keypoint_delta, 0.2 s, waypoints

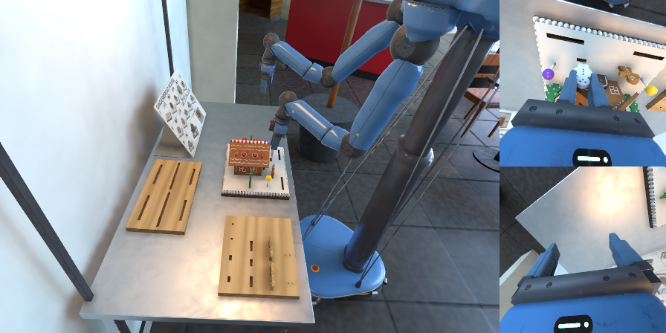R 128 633 1387, 0 100 0, -33 0 -94, 94. L 162 750 1040, -13 99 -1, -1 -1 -100, 25. Base. Camera 872, 4 65 76, 100 -7 0

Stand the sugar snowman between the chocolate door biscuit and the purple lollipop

R500500499 L499511503498501527497500479 B500500500
